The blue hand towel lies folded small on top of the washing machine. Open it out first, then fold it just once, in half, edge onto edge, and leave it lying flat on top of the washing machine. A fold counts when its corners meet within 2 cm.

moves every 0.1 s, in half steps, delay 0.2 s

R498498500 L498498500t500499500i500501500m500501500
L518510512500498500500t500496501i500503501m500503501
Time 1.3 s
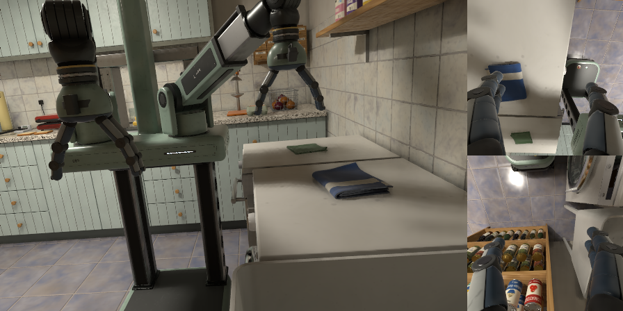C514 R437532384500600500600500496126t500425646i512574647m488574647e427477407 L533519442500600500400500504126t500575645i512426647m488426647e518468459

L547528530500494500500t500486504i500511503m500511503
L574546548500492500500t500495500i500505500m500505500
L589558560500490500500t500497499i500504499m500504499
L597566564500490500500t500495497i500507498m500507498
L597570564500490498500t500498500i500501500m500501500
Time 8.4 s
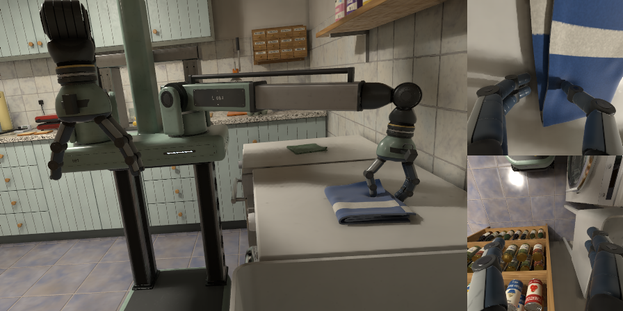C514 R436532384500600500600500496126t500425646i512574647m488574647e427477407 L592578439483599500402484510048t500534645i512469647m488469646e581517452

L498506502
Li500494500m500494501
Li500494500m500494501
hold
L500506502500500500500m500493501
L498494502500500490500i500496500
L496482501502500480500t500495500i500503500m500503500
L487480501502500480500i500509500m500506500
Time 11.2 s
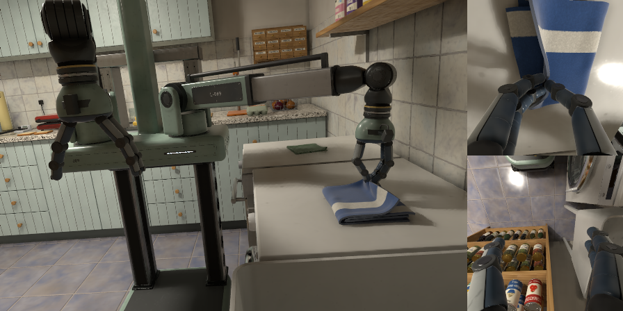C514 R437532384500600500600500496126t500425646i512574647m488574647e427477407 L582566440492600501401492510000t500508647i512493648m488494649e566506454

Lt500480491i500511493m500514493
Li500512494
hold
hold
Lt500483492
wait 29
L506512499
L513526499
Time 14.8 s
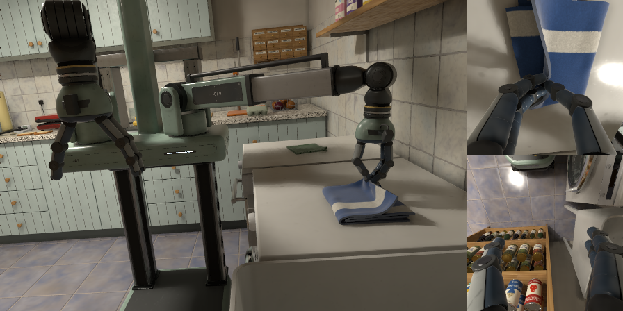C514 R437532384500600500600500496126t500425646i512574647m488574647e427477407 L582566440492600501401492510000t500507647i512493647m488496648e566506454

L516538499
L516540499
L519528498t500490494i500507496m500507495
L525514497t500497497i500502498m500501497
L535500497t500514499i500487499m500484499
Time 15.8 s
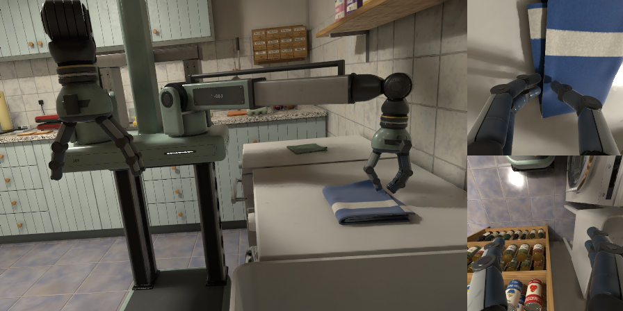C514 R437532384500600500600500496126t500425646i512574647m488574647e427477407 L591573438490599500401490510020t500520646i512483647m488483647e575512452

L499520494
L498516500
hold
hold
hold
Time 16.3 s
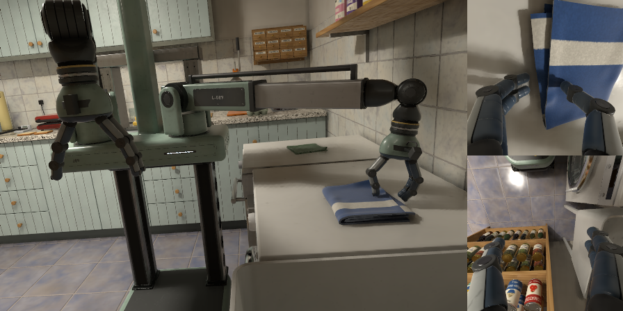C514 R437532384500600500600500496126t500425646i512574647m488574647e427477407 L592577435482598500402482510049t500534646i512468647m488467647e581515449

hold
L492498500502500500500t500495500i500505500m500505500
L487498501503500503500t500489500i500511500m500511500
L482496500503500505500t500497500i500502500m500502500
L482492500503500505500t500493499i500505499m500505499
L479490502t500491500i500509500m500509500
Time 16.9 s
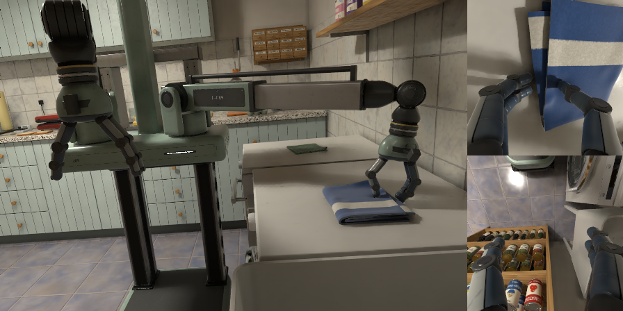C514 R437532384500600500600500496126t500425646i512574647m488574647e427477407 L591577435482598501402482510037t500527646i512474647m488473647e581516449

L475488503502500502500t500496499i500503499m500503499
L473488502t500493498i500507499m500506499
L475490503t500488496i500510497m500510497
L482492500t500488496i500511497
L488492499i500508498m500508498
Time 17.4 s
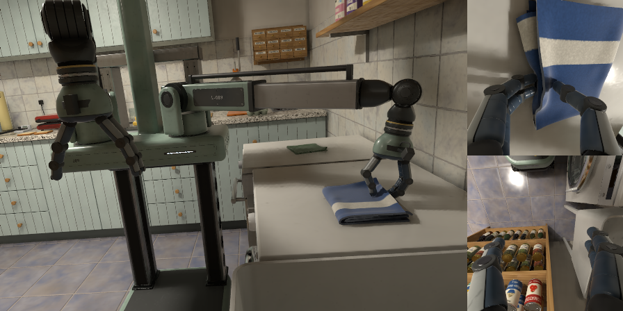C514 R437532384500600500600500496126t500425646i512574647m488574647e427477407 L587576436479598502403479509022t500519644i512480646m488479646e579515449

L492480500t500494499i500505499m500506499
L492464500i500504499
L485450501t500495499i500504499
L479444502t500495498i500505499m500505499
L481458502t500494498i500506499m500506499
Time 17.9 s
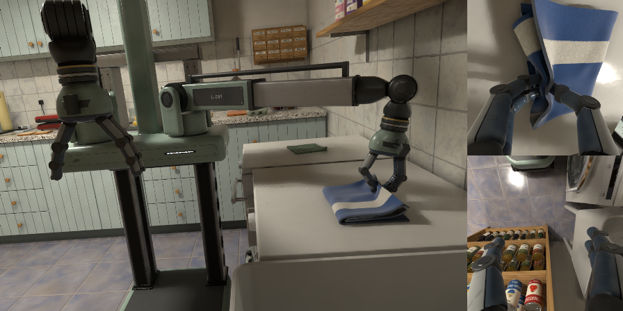C514 R437532384500600500600500496126t500425646i512574647m488574647e427477407 L585573436479598502403479509005t500510642i512488644m488488644e576513449

L487474501
Lm500506498
Lt500493498i500506499m500506498
Li500506498m500507498
Lt500492497i500507498
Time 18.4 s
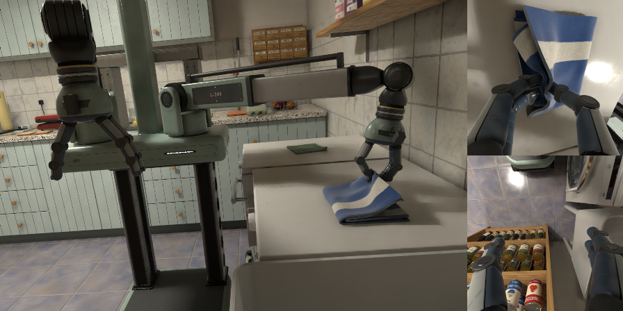C514 R437532384500600500600500496126t500425646i512574647m488574647e427477407 L582566436479598502403479509004t500510643i512489645m488489645e574507449

hold
Lm500507497
Li500507497
hold
Lm500507497
L489488502500500498500
L471468504500500492500
L448448505499500484500
L429436507498500479500
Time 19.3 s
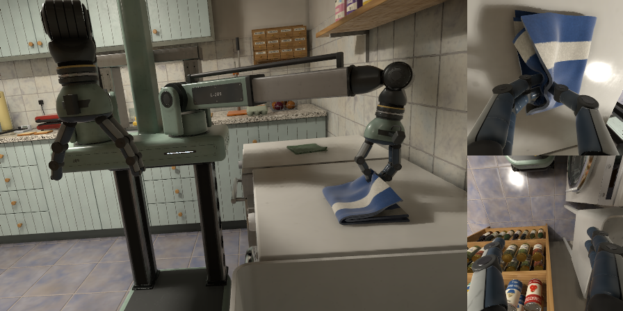C514 R437532384500600500600500496126t500425646i512574647m488574647e427477407 L582566436480598502403480509003t500510643i512490645m488489645e574507449

L412434508497500475500
L400442509496500471500
L389454511496500469500t500492497
L381468512497500467500
L377486513497500467500
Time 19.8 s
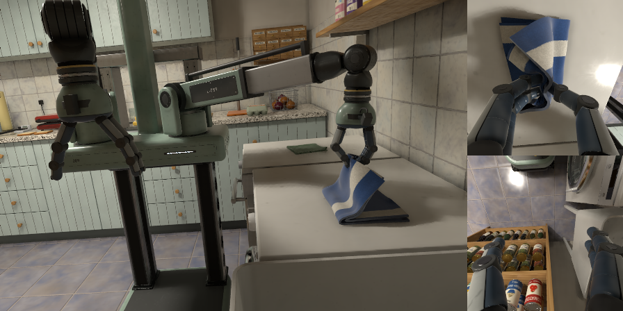C514 R437532384500600500600500496126t500425646i512574647m488574647e427477407 L567555438495600500401495509003t500509643i512490645m488489645e554497453

L377504511499502467500t500492497
L379522511500500469500
L385538510504500472500i500508497m500508497
L396548511507500475500
L406558509512500480500
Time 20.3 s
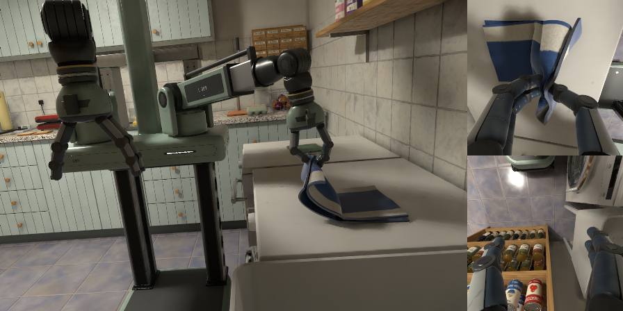C514 R437532384500600500600500496126t500425646i512574647m488574647e427477407 L544554440518598499402518509002t500509643i512489645m488489646e520497459

L419564507514498484500
L432566504515498487500
L442564504515498489500
L450560504514498491500
L461548502512498492500t500494497i500507497m500507497
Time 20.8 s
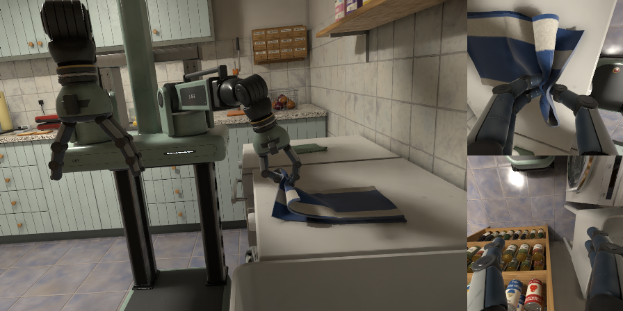C514 R436532384500600500600500496126t500425646i512574647m488574647e427477407 L527566441530595507405530511002t500508643i512489646m488489646e498508459

L471528502t500501500i500501499m500502499
L479506502505500497500t500512502i500491501m500492501
L483492503504500501500t500523502i500480501m500481501
L477486501506500501500t500524501i500479500m500479500
L463484502507498504500t500515501i500486500m500486500
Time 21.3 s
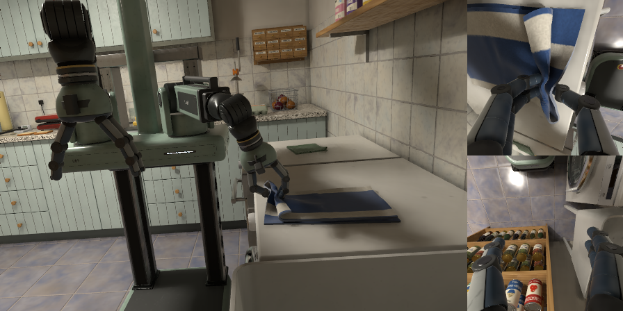C514 R436532384500600500600500496126t500425646i512574647m488574647e427477407 L521574442534593514406533512013t500515644i512485646m488485646e490516457

L458486503507498504500t500505500i500495500m500494500
L469490504m500499500
L483494503504500501500t500499500
hold
hold
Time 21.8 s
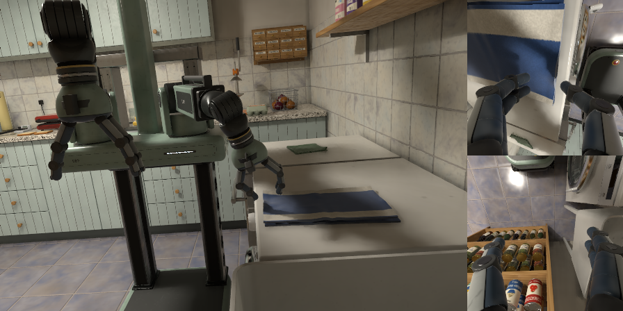C514 R436532384500600500600500496126t500425646i512574647m488574647e427477407 L515571443533593518406531512047t500533645i512469647m488468647e486514455

L498498500
hold
R513502507498508498500t500502501i500498501m500498501 L509486494501506504500
R545506518497524495500t500512504i500491503m500491503 L534460483504522509500
R581514534498544491500t500505500i500496500m500496500 L562440470507540516500
R611524544496560489500 L584436461508556522500
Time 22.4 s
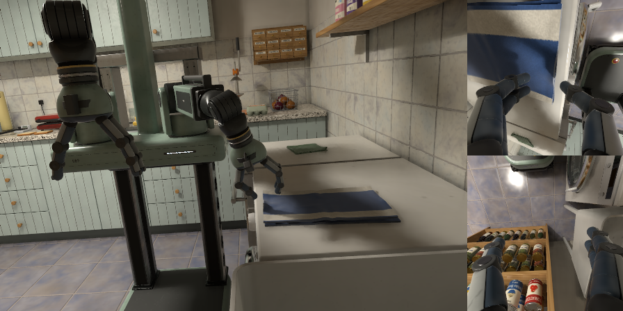C514 R437533385500600500600500494126t500426646i512573647m488573647e427477407 L515570442532593518406530515047t500533645i512469647m488468647e486513455

R630534552497572487500t500506497i500493498m500493498 L600444454507566524500
R641542557497578485500t500508499i500491499m500491499 L611458450507574526500
R649548560498582481500t500509499i500490499m500490499 L616468447505578526500
R653552561498584479500t500508500i500490500m500490500 L618478445505580526500
R654554563500586480500t500506500i500489500m500489500 L618486443501582523500
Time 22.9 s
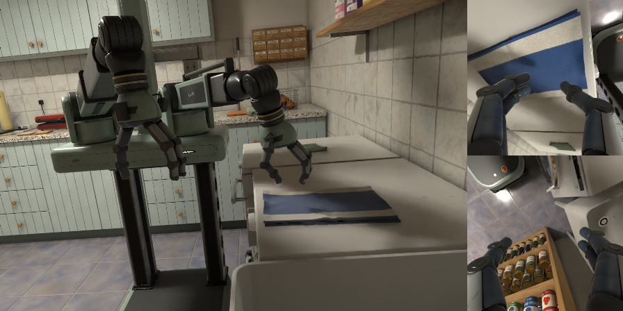C514 R460539393507600496588492453105t500438646i512561647m488561647e441482416 L532560434523597512416514552047t500533645i512469647m488468647e503504449

R654556563503586478500t500505500i500489500m500489500 L620492444499584522500
R653558561505584477500t500506500i500489500m500489500 L618498445498582520500
R649560560505582477500t500507500i500490500m500490500 L616504447496582518500
R643562557507578477500t500508500i500488500m500488500 L611512450494578517500
R635564555507574477500t500508500i500495500m500495500 L605520451493574515500
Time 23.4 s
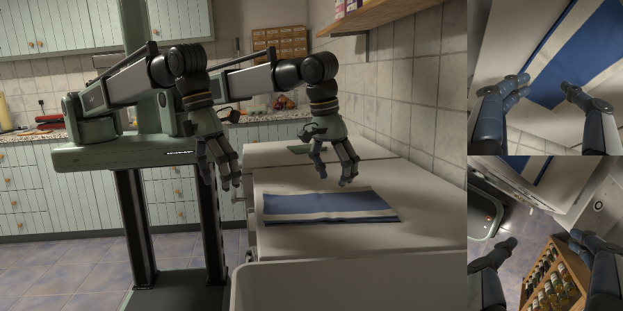C514 R491550405516598490546483413081t500447646i512545647m488545647e463492429 L556558422511599503454502589047t500533645i512469647m488468647e530500440

R624564551509568477500t500509500i500495500m500495500 L595528455491568512500
R611566546508560479500t500509500i500495500m500495500 L584536459492562510500
R586556537508548483500t500511500 L566536469492548507500
R552538523504530489500t500505500i500495500m500495500 L539526480495530503500
Rt500505500 L518512492
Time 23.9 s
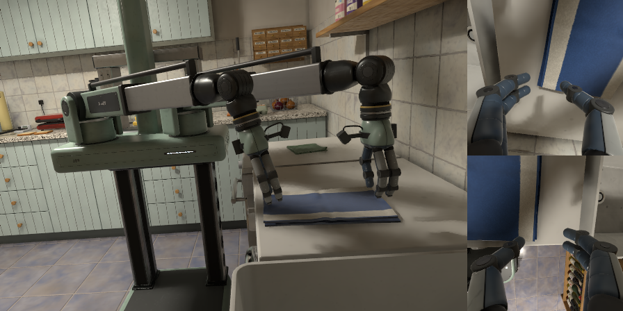C514 R517563415524596485498485401058t500460646i512535647m488535647e482504440 L575564413501600496500504600047t500533645i512469647m488468647e555503434

Rt500504499i500496499m500496499 L505502497498506500500
Rt500511497i500491498m500491498
Rt500503499i500497499m500497499
Rt500499501i500502501m500502501
Ri500504501m500504501
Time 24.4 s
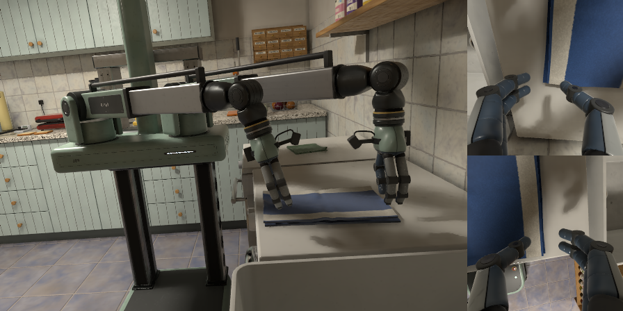C514 R522566417526595484488486402040t500471644i512528646m488528646e487508443 L579566411499600494510506599047t500533645i512469647m488468647e561506432

hold
R496494499
hold
hold
hold
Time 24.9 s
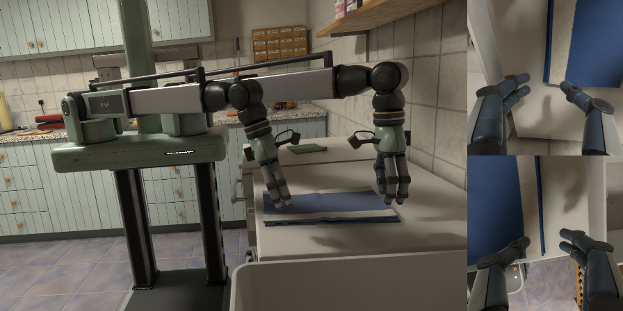C514 R522566417526595484489486402046t500468646i512531647m488531647e487508443 L579567411499600494510506599047t500533645i512469647m488468647e561506432

hold
R488516499501500504500 L491516502500498500500
R480534500502500509500 L483534504500496500500
R476548499504500509500 L480546506500494500500
R478548499504500509500 L481548504500494500500
R484544499 L487542503
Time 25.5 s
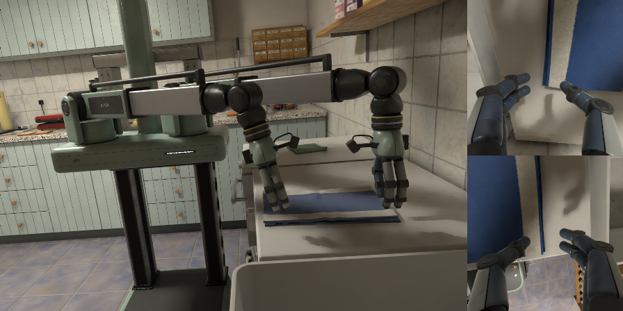C514 R520569417523596485489487401046t500468646i512531647m488531647e486510442 L578570411499600494509506599047t500533645i512469647m488468647e560508432

R488538499501500504500 L489538502
R492524498 L493524503
R496514501t500506500i500495500m500495500 Lt500495500i500505500m500505500
R497506505 L499504506
R499502512t500511500i500490500m500490500 L499500512t500490500i500510500m500510500
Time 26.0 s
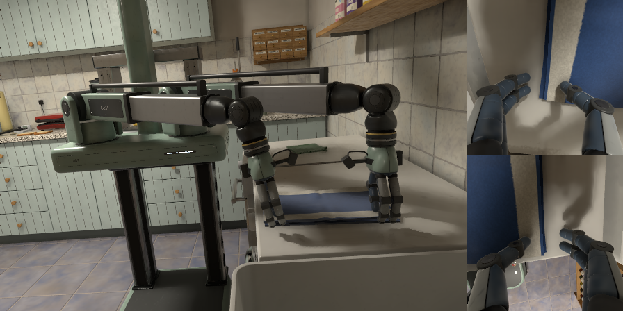C514 R518577417520597486489488401046t500468646i512531647m488531647e486516441 L576578412499600494507506600046t500532645i512469647m488469647e558515433

R501500516t500503499i500498500m500498500 L501500516t500497500i500502500m500502500
R500500518t500507498i500495499m500495499 L500500518t500493498i500505499m500505499
R500500518t500505500i500491500m500491500 L498500520t500491500i500509500m500509500
R500498520t500503501i500495500m500495500 L498500520t500498500i500502500m500502500
R500498520t500502501i500496500m500496500 L498498520t500496499i500504499m500504499
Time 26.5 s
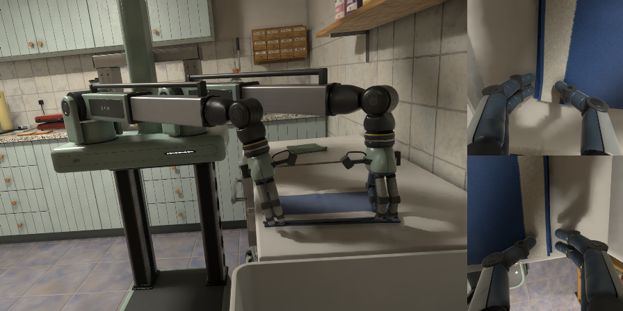C514 R518578419520597486489488401027t500479644i512523646m488523646e486517443 L576578414499600494507506600029t500522644i512477646m488476646e558516435

R500498518t500504500i500495500m500495500 L500498518t500497501i500505500m500505500
R499498512t500504500 L499498514t500498501i500504500m500504500
R500494508t500504500 L500496508t500498502i500504501m500504501
R499478506t500504501i500495500m500495500 L499478506t500496500i500504500m500505500
R498458508t500504501i500495500m500495500 L498458508t500496500i500505500m500505500
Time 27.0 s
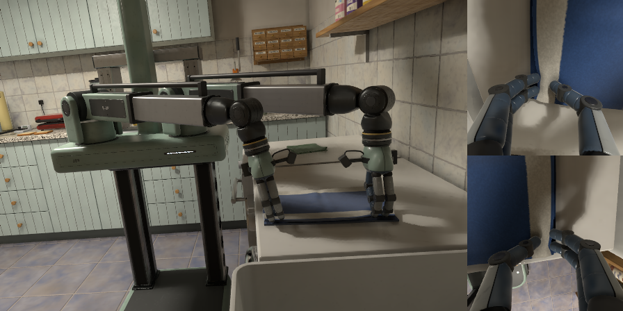C514 R518578423520597486489488401012t500485645i512514647m488514647e486517446 L576578418499600494507506600014t500515645i512484646m488484646e557516438

R499440516t500504500i500495500m500495500 L499440516t500495500i500505500m500505500
R499434522t500505500i500495500m500495500 L499434522t500496500i500505500m500505500
R500448520t500505500i500495500m500495500 L500448520t500496500i500505500m500505500
Rt500505500i500495500m500495500 L499468512t500496500i500505500m500505500
Rt500502499i500498499m500498499 Lt500498500i500503500m500503500
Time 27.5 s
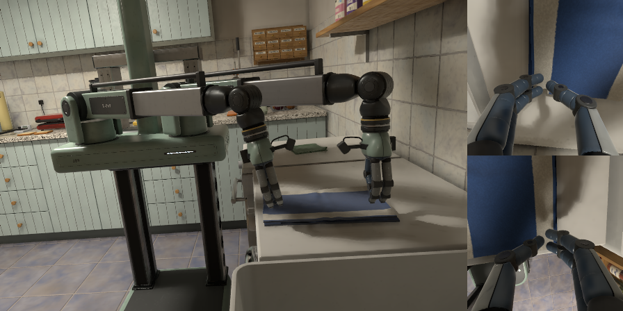C514 R518569425520597486489488401000t500491646i512508647m488508647e486511449 L576570421499600494506506600002t500510645i512490647m488490647e557510441

Rt500507497i500494498m500494498 Lt500495498i500504498m500504498
Rt500511495i500491496m500491496 Lt500491496i500508497m500508497
Rt500513494i500490496m500490496 Lt500488494i500510495m500510495
R498498498t500511494 L498498498t500490495i500508496m500508496
R496502483t500504497i500498498m500498498 L497502483t500497497i500502498m500502498
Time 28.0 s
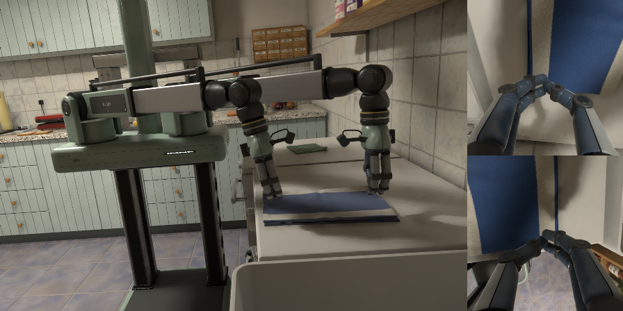C514 R519567426520597486489488401000t500496645i512503646m488503646e486508450 L576567422499600494507506600000t500504644i512496646m488496646e558507442

R493508466502500498500t500498500i500502500m500502500 L495508466502500498500t500504500i500496500m500496500
R492516453503500497500t500481501i500516500m500516500 L493516454504500499500t500520502i500483501m500483501
R492524449505500497500t500489502i500508501m500508501 L494524450t500512503i500491502m500491502
R492534460t500483501i500517501m500517501 L496534462t500518502i500482502m500482502
R495542476t500483500i500519501m500519501 L497542477502500500500t500516501i500483501m500483501
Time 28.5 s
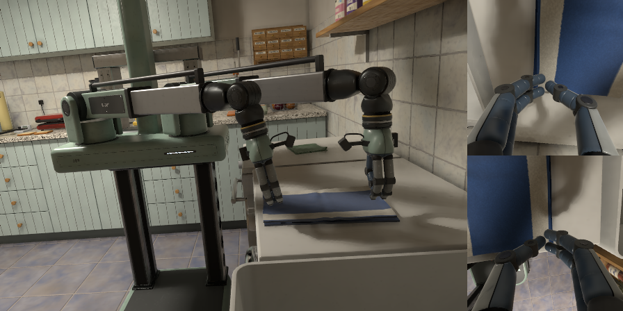C514 R518569421520597487489489401005t500488645i512510646m488510646e486509446 L576569417500600495507505600007t500513645i512489645m488489646e557508438

R496544489 L498544489t500514500
R497540495 L499538496
R496526499 L498524500
R498514502t500505500i500495500m500495500 L498512502t500498500i500501500m500501500
R499504506t500504499i500496499m500496499 L498504508t500494499i500505499m500505499
